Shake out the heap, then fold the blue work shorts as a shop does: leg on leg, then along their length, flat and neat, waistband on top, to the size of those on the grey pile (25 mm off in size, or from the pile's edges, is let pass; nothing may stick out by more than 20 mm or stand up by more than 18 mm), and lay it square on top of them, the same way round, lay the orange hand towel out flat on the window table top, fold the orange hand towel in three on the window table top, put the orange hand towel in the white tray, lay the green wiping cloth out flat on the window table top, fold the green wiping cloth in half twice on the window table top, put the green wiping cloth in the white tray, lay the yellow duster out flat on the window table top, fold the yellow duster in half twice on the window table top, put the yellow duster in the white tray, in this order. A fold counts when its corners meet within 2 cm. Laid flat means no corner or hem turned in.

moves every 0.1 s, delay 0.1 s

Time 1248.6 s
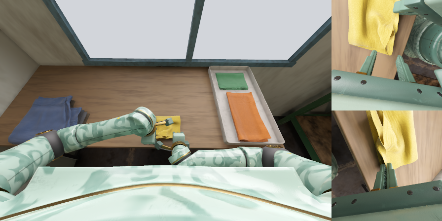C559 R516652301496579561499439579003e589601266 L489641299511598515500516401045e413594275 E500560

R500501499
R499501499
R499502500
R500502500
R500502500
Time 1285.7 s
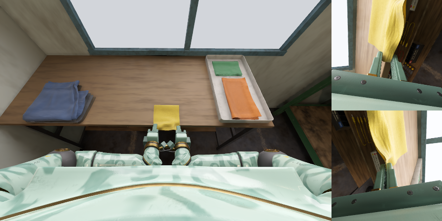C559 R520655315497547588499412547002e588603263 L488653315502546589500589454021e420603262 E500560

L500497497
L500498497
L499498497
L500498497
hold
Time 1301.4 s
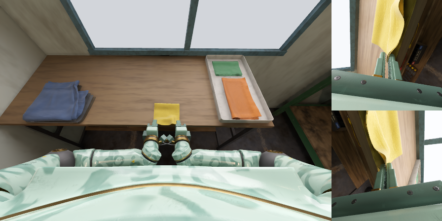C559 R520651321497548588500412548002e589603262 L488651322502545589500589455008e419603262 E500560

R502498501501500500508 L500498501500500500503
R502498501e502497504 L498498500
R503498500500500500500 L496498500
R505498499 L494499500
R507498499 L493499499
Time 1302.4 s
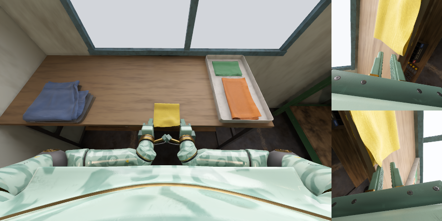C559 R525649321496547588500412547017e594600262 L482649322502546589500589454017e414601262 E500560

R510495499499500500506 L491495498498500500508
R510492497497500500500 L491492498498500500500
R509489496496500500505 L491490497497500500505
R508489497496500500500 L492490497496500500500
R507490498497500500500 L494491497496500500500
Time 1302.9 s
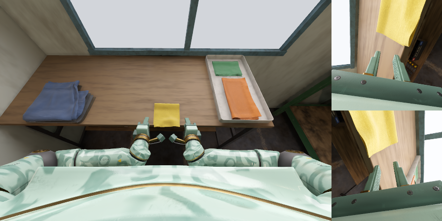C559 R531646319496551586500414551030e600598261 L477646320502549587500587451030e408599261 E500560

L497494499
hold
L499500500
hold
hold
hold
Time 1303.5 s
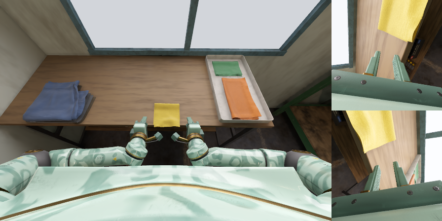C559 R533644319496553585500415553030e602597261 L476644320502552585500586448030e405597260 E500560

R499499501496500500500 L501500502497499500500
R498499504493500500503 L502500504493499500503
R496499507489500500500 L504499507489500500500e503496512
R494500507486500500503 L506498508486500500500
R494499508485500500500e494496516 L506498509485500500500
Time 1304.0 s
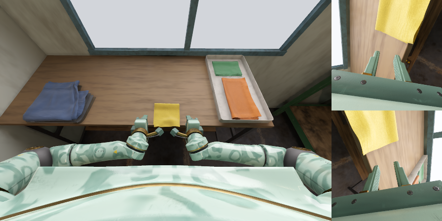C559 R531644321497563578499422563035e602596263 L477644322502562579500579438033e406597263 E500560

R494498508484500500500 L505498508484500500504
R495497508484500500500 L505498509484500500500
R496498508484500500504 L506498509484500500500
R496498508485500500500 L507498508485500500500
R496498508485500500500 L506498507485500500503
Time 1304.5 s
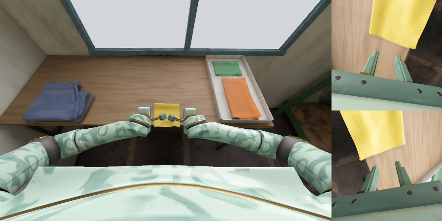C559 R529643325497583556499444583039e598594271 L480643326502582558500558418037e410595270 E500560

R496498506487500500500 L505498506488500500500
R497498505491500500500 L504498504491500500500
hold
L500499500498500500500
hold
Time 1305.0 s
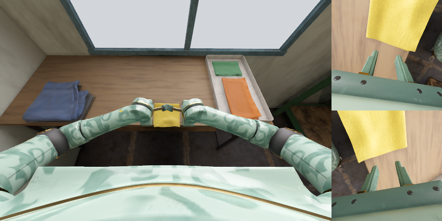C559 R527642328497591542499458591039e594592277 L482642329502590544500544410040e415594276 E500560

hold
R493503496496500500525 L507503496497500500524
R486506491492500500540 L513506491493500500540e512501506
R482508488490500500540 L518508488491500500540
R481510487490500500525 L519509488490500500523
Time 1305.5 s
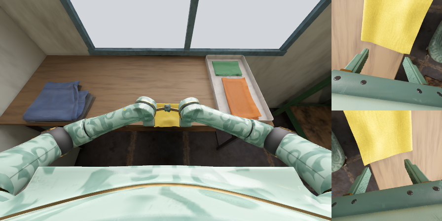C559 R523644325497593535499465594090e591593278 L485644326502593537500537407093e417594277 E500560

R487512491493500500500 L513513492493500500500
R493514496497500500504 L506515497497500500504
R498515499 L501515499
R499514501 L500513501
R501510503 L499509503
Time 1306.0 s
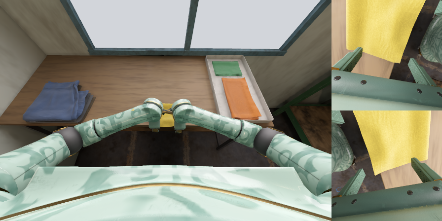C559 R519651323497596527499473596108e585595279 L490651324502596529500529404107e424596278 E500560

R501505506 L500505505
R501501508 L500502506
R499500508 L500500506
R499500507 L501499506
R499499506 L501499505
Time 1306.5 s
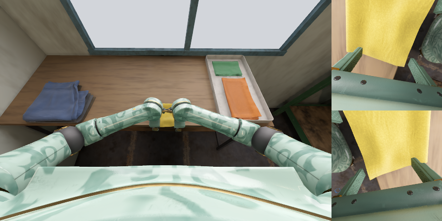C559 R518654326497596527499473596108e584595279 L490654327502596529500529404107e425596279 E500560

R500499505 L500499504
R500499504 L500499504
R500498504 L500499504
R500498504 L500499504
R500499503 L500499504
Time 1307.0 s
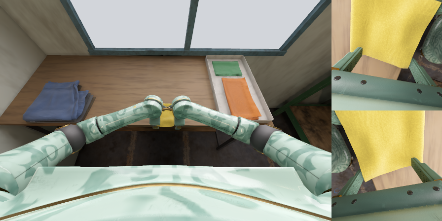C559 R518653329497596527499473596108e583594281 L490653329502596529500529404107e426595280 E500560

R500500502
L500500501
hold
R500499500
hold
L500499499499500500500
R500500500498500500500 L500500500498500500500
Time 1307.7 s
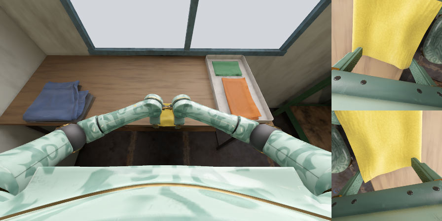C559 R518653330497596527499473596108e583594281 L490653330502596529500529404107e426595281 E500560

R500501500497500500500 L500501501498500500500
R500501501496500500500 L500501501497500500500
R500501501496500500500 L499501501496500500500
R500501501496500500500 L499501501495500500500
R500501501496500500500 L500501501495500500500
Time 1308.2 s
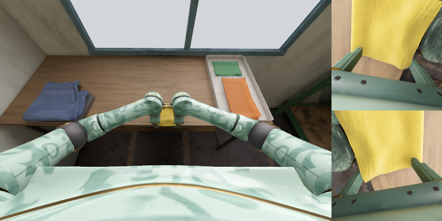C559 R518654330497597522499478598108e581593282 L490654331502597524500524403107e427594282 E500560

R500500501496500500500 L500501501496500500500
R499500501496500500500 L501501500497500500500
R500500501 L501500500498500500500
R500500501498500500500 L501499501498500500500
L501499501498500500500
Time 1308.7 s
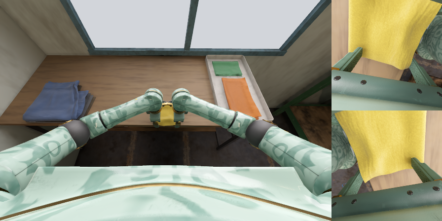C559 R518654331497599516499484599108e580593284 L490655331502598518500518402107e429593283 E500560

R500499501499500500500 L500499501
R500499500499500500500
hold
hold
R500498499502500500500 L500498499501500500500
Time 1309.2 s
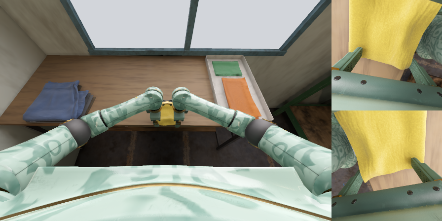C559 R518654331497599513499487599108e579592285 L490654331502599516500516401107e429593284 E500560

R500497498504500500500 L500497498503500500500
R500497497505500500500 L500496497505500500500
R500496497504500500500 L501495497505500500500
R500493497 L500493497502500500500
R500491498499500500500 L500492497499500500500
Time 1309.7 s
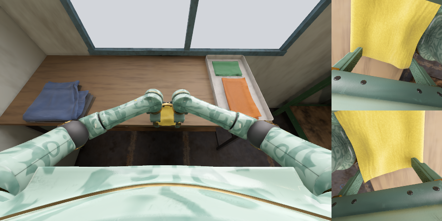C559 R518653330497598519499481598108e581593283 L491653331502598522500522402107e428594283 E500560

R500489499497500500500 L500490499496500500500
R499488500494500500500 L500489501494500500500
R499492506492500500500 L501492506493500500500
R500497513492500500500 L501497512492500500500
R501500516492500500500 L500501516491500501500
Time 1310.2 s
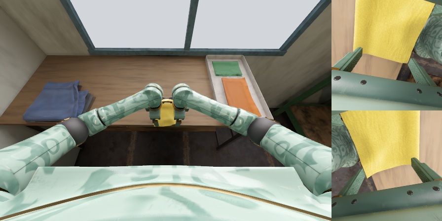C559 R518648331497599512499488599108e580591286 L491648331502599514500514401107e429592285 E500560

R501502516493500500500 L500501516492500500500
R501504511495500500500 L500503510495500500500
R500506504497500500500 L499506505498500500500
R500508502 L499508502499500500500
R500508501 L499508501
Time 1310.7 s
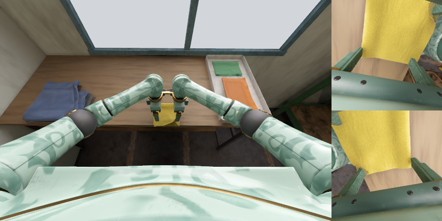C559 R519650337497600501499499600108e574588291 L491650337502600503500503400107e435588290 E500560

R500508501499500500500 L500508500
R500507501499500500497 L500506500500500500500
L500503500
hold
hold
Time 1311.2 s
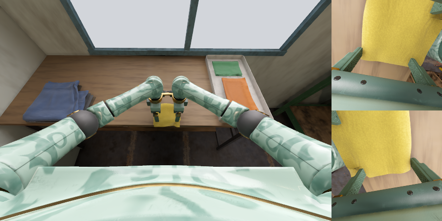C559 R518653338497600499499501600105e572588291 L490653338502600502500502400107e436589290 E500560

hold
hold
R500500499500500500504
hold
hold
R500499500500500500496
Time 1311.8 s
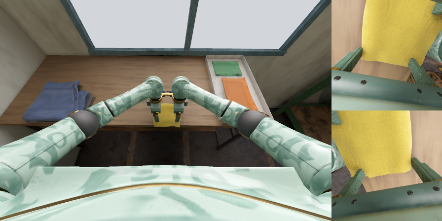C559 R518653338497600500499500600109e572588291 L490653338502600502500502400107e436589290 E500560

R500500500 L500501499
R500502500 L500502499
R500503500 L500503500
R500503499 L500503500
R500504499 L500504500
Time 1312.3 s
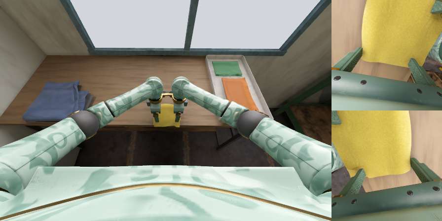C559 R518654338497600499499500600105e572588290 L490655338502600502500502400107e436589290 E500560

R500504500 L500504499500500500497
R500504500500500500504 L500504499500500500496
hold
L500504500500500500500
R500503499501500500497 L500503500
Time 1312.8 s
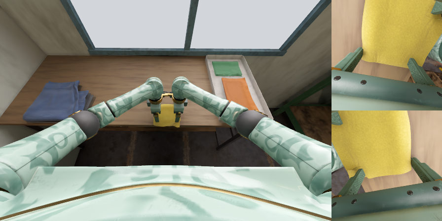C559 R518655338497600498499502600108e571588291 L490655338502600501500501400104e437589290 E500560

hold
hold
L499503500500500500506
hold
hold
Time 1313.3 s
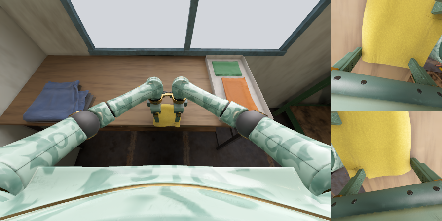C559 R518655338497600498499502600105e571588291 L490655338502600501500501400109e437589290 E500560

L500503500501500500496
hold
hold
hold
hold
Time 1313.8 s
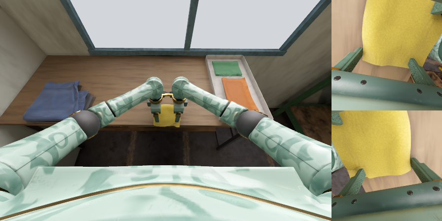C559 R518655338497600498499502600105e571588291 L491655338502600500499500400106e437589290 E500560

hold
hold
R500502501504501500500 L499501501503499500500
R500500501507501500504 L498499501506499500504
R500499501509500500500 L498498502508500500500
R500498501510500500500 L498497501509500500500
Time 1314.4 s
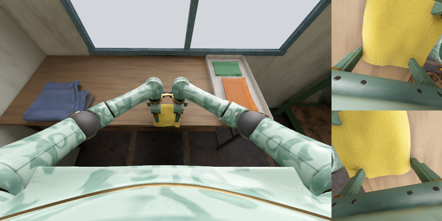C559 R518654338497600502499498600108e572589290 L490655338502600504500504400109e436589289 E500560

R500498500510501500500 L497496501510499501500
R500498500510501500500 L498497501510500501500
R500498500510500500500 L498497500510500500500
R500497499511500500500 L498497499510500500500
R500496498510500500500 L499496498509500500500
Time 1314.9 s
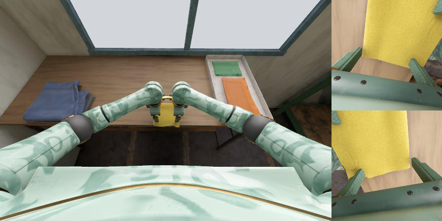C559 R518652338497598518499482598109e577591287 L490652338502598519501519402110e431591287 E500560

R500495498509500500500 L499495497508500500500
R500492495507500500500 L500491495507500500500
R499488491505501500500 L500488492505500501500
R499489488 L501489487
R500493485502500500500 L501492484501500500500
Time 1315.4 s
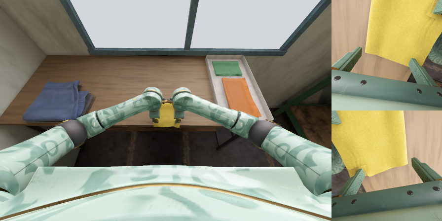C559 R518648336496595531500469595109e582592284 L490648336502595532501532405110e427593283 E500560

R500498481 L500496480
R500501478 L499500478
R500503480499500499500 L500504479
R501506485 L501507485
R500511493498500500500 L500511492499500500500
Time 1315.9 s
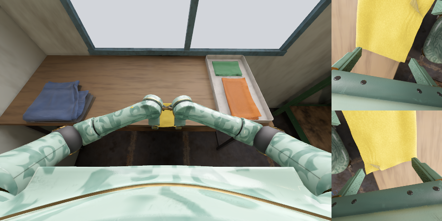C559 R518647326497595532500468595109e585595279 L490647326502595533501533405110e424595279 E500560

R500515498 L499515497498500500500
R500515500498500500500 L499515500498500500500
R501512500498500500500 L499512500498500500500
R501506500 L500507500
L500502499
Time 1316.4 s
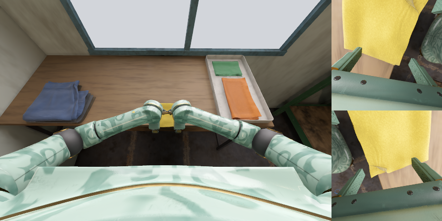C559 R518653324497596529500471596109e584596278 L490654324501595530501530405110e424597277 E500560

hold
hold
R499495498501500500493
R498490496501500500485
R498486495502500500500
